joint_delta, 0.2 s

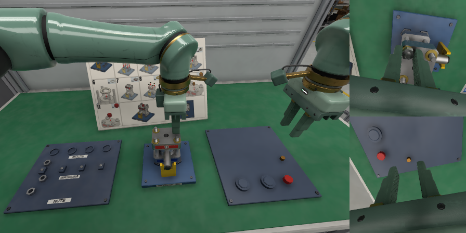R joints 125 59 -105 110 -113 111 -81, 469 -295 142, 0 0 -100, 100 8 0, 30. L joints 121 9 -106 85 -96 94 -47, 499 -5 114, -2 -2 -100, -100 1 2, 18. Torso joints 258. Base. Camera 184 0 431, 75 0 -67, 0 -100 0

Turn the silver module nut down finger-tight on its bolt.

L500500501501500500514482 B500500500
